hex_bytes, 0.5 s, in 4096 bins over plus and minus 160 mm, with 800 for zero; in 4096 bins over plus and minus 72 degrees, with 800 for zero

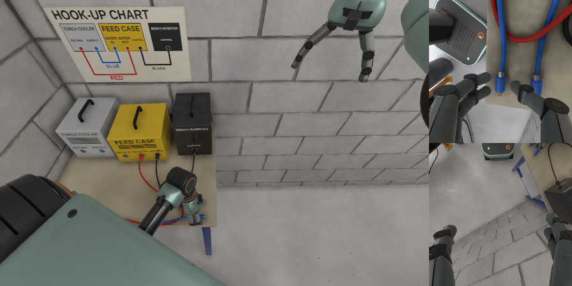R 268 232 426, 0 100 -1, -88 0 47, 126, tips 0 -75 146, 12 74 147, -12 74 147. L -67 750 271, 14 99 -8, -7 9 99, 27, tips 0 23 145, 12 -22 146, -12 -22 147. Base. Camera 1603, 0 76 64, 100 0 0

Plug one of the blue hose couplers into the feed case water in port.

8037FE7FE8008008000008008008008008008008008008007F07FD8CE8087F47FEC67800810805800800800800800800800800800
